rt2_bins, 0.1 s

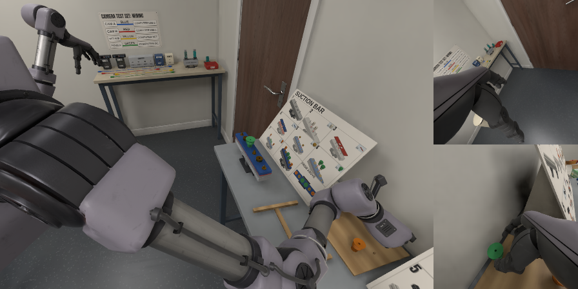R 427 -785 64, 57 -37 -73, -63 -77 -10, 32, tips 15 14 124, 23 79 125, 5 44 74, -11 40 66, -27 38 59. L 592 425 346, 0 0 -100, -100 0 0, 96, tips 15 12 123, 26 -105 124, 5 -106 125, -16 -106 122, -40 -102 103. Base. Camera -51 -409 623, 74 27 -62, 35 -94 1

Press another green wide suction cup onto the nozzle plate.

0 129 127 126 128 128 128 171 128 128 128 128 128 128 128 128 128 128 128 128 128 128 128 128 128 128 128 128 128 0 128 128 128 128 128 128 128 128 128 128 128 128 128 128 128 128 128 128
